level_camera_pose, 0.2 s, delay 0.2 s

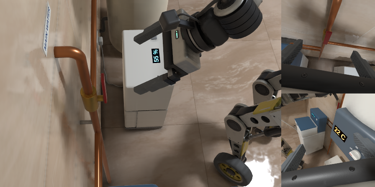R 389 427 880, -49 36 -80, -86 -35 37, 110. L 23 515 338, -71 70 -1, -1 0 100, 110. Camera 1677, 4 89 46, 100 -4 0
R597607470451536420414465537110 L506629334429570499499500600110

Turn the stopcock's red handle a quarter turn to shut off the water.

L501636336434575496493500600110
